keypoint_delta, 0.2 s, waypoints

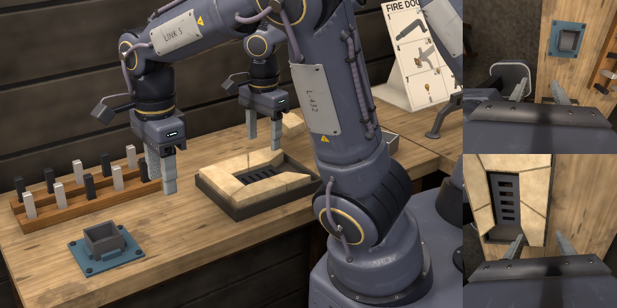R 54 571 1132, 0 100 -1, -64 1 77, 65. L -130 482 817, 0 100 0, -52 0 85, 50. Base. Camera 644, -1 47 88, 100 3 0

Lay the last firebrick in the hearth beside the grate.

R509500524509501511490500493 L500500500500500499500499499
